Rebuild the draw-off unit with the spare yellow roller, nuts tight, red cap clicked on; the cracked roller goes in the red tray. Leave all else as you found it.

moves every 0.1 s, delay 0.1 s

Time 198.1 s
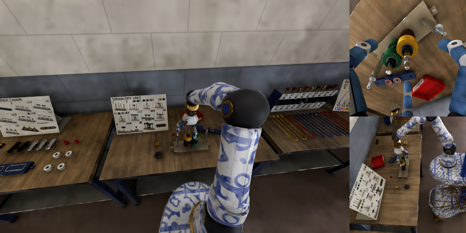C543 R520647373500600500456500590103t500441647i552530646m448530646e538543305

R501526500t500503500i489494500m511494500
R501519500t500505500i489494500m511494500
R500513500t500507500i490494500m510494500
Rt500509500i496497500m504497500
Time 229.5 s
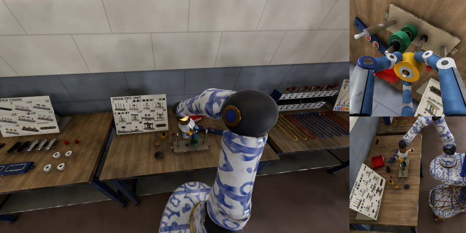C543 R521644368529593523404528506041t500481646i517512647m459522650e535538296

hold
hold
R500505500501500499500
R500510499502500498500
R500514500503500497500
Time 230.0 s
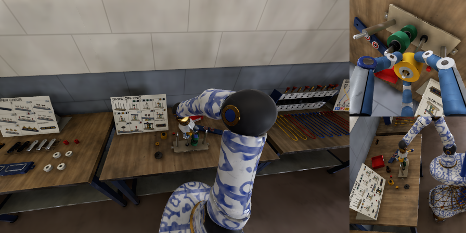C543 R521646368530593524405529506041t500481646i517512647m459522650e534539297

R499515500503500497500
R499516500502500497500
R500515500502500497500
R500518500502500498500t500500501i498496499
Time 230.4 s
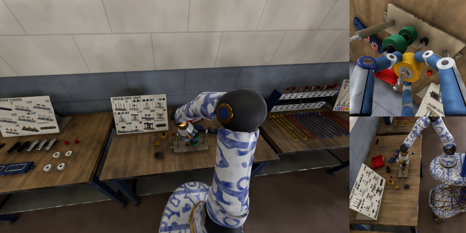C543 R521652368534590527406533507041t500481646i516512647m459521650e532541301

R500522500t500500502i497493499
R501524500t500501502i495491499
R501522500t500502501
R501521500t500502500i491495497
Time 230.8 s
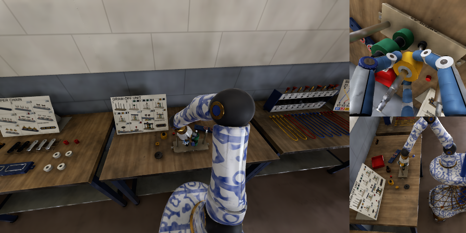C543 R521661368535590528406534508038t500480648i517506648m463521650e531544307

R502522500t500503498i489499496
R502523500
R501521500t500502497i497505498
R501517500t500504496i496508498
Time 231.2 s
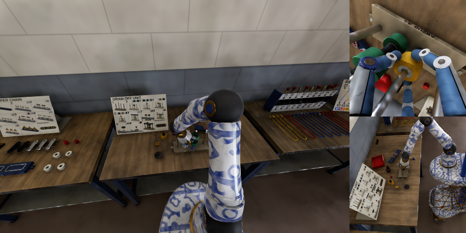C543 R521670368535590528406534508039t500479648i517506648m462522650e529549313

R501513500t500505496i496510498
R501510500t500506496i493508497
R500506500t500505498i491506497
R500503500t500504500i489502498
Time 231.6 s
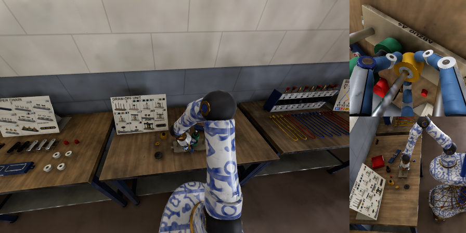C543 R521675368535590528406534508041t500482645i517512646m460521650e528551316

hold
hold
hold
R500501501t500496501i503498500m490506500
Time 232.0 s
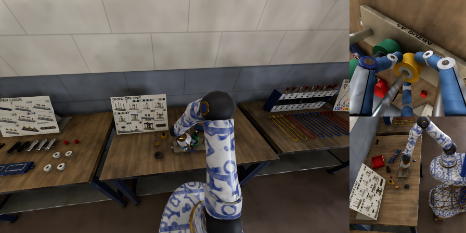C543 R521676368534590528406534508040t500482646i516512647m459521650e528551316

Rt500493501i505496499m486508499
Rt500490501i506495499m486508499
Rt500491501m486508498
Rt500492502i500501501m493504500
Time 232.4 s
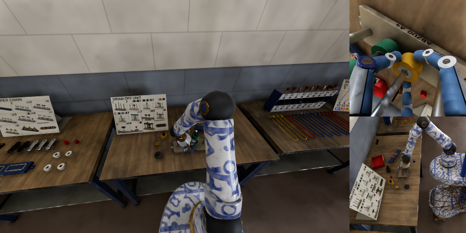C543 R521676368534590528406534508054t500478646i521508646m447528649e528551316

Rt500494503i497503501
Rt500496504m498501501
Rt500499504
Rt500500503m499501500
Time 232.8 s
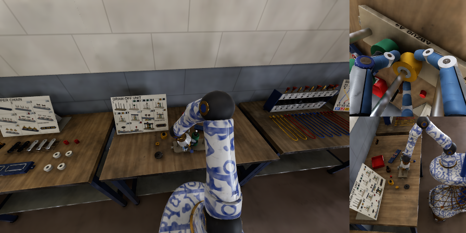C543 R521676368534590528406534508059t500478647i519510647m440532650e528551316

Rt500501501
Rt500501499
Rt500500497
Rt500495497
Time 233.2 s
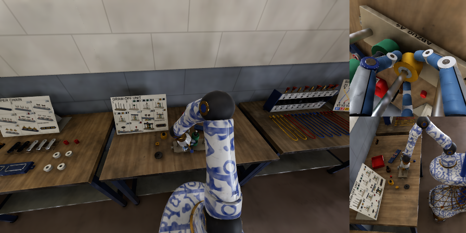C543 R521676368535590528406534508057t500480648i519510647m440533650e528551316

Rt500493498
R500499499t500493498
R501499496t500495501
R502498494t500498503
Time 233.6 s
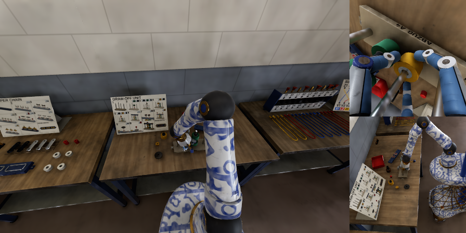C543 R521676368535590528406534508060t500476644i519510647m440533650e528551316

R501497493t500503503
R501495493t500505502m499501499
R500492496t500504500m499502498
R500487498
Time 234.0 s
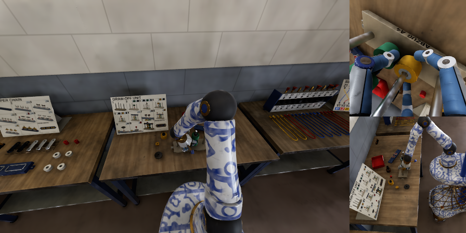C543 R522674365535590528406534508059t500477648i519510647m440533649e528549313

R500483499t500501499m499502498
R500475499
R500465500
R500457500
